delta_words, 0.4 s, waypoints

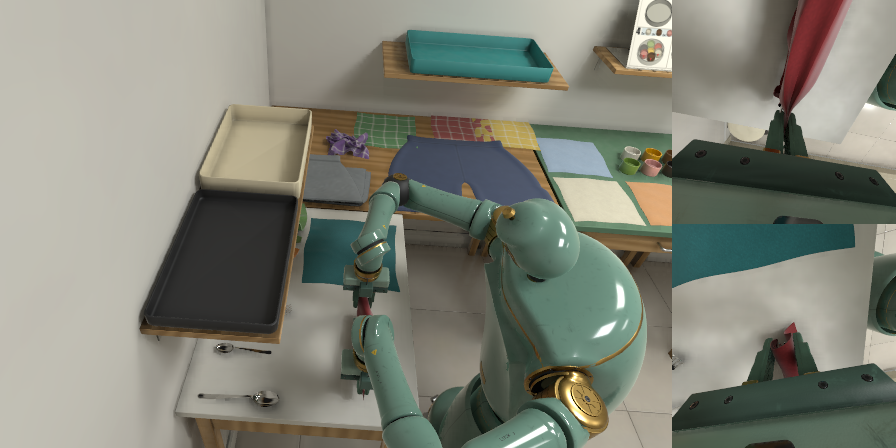R 122 974 754, 0 100 0, 100 0 -5, 26. L 114 972 514, 0 100 0, 100 0 -4, 4. Base. Camera 1028, 4 68 73, 100 -5 0

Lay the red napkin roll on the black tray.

R right 2 up 18 away 2 tipnear 1 close 9 L left 2 up 16 away 2 tipaway 0 close 2 B500500500
